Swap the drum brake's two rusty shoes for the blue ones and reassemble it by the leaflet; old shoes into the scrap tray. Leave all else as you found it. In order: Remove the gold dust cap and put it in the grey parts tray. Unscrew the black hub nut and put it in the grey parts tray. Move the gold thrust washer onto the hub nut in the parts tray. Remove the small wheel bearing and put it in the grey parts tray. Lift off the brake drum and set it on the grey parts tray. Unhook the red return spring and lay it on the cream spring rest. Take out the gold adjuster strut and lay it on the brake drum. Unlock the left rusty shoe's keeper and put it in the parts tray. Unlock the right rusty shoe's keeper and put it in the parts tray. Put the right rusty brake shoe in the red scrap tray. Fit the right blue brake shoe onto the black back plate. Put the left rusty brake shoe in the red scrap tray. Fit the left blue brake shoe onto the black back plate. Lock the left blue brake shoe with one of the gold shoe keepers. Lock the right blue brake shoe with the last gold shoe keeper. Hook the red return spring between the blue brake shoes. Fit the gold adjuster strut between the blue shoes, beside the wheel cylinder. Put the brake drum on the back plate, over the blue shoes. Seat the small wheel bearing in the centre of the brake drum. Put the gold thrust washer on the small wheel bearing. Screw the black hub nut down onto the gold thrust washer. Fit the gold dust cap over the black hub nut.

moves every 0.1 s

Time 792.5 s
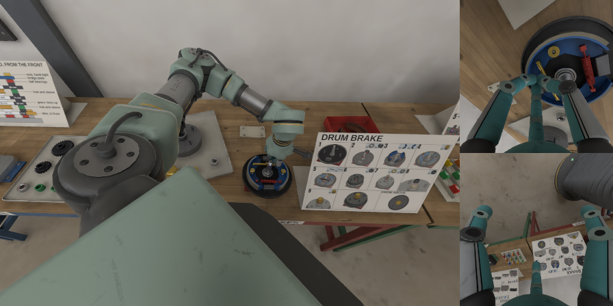C554 R628554214500600500433500575142t500418647i571541647m429541647e599500149 L541642349508598519500519402000t500508648i507496648m494496648e474564365 E548554

L498492501t500502499i498501498m501501498
L499483502t500517501i513492501m486492500
L499471508t500527501i526484500m473484500
L497462514t500529499i528483499m472483499
L490462521t500518499
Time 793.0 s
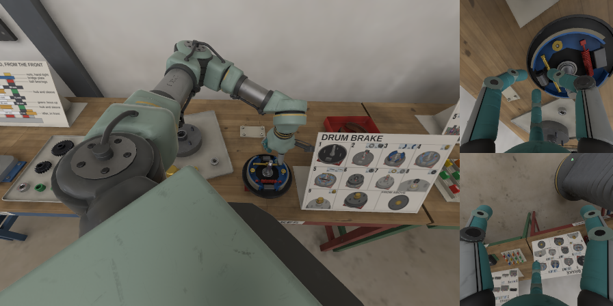C554 R628554213500600500433500575142t500418647i571541647m429541647e599500149 L540634351509598519500519402048t500534648i527485648m473485648e472559366 E548554

L480467525
L469477525i504498500m496498500
L461486523499500500500
L458493520498500501500
L456496519497500501500
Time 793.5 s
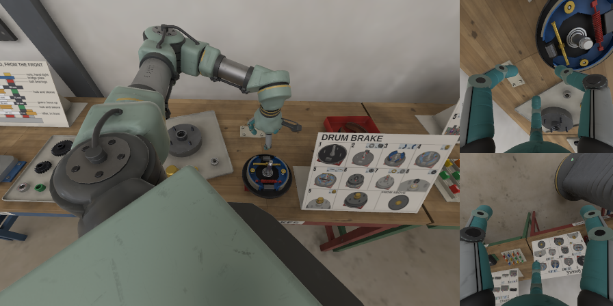C554 R628554213500600500433500575142t500418647i571541647m429541647e599500149 L528625362508598518500518402068t500542647i536479647m464479647e456552366 E548554

L456497518497500502500
L455497517497500502500
L454498516497500502500
L453500514497500501500
L452502513497500501500
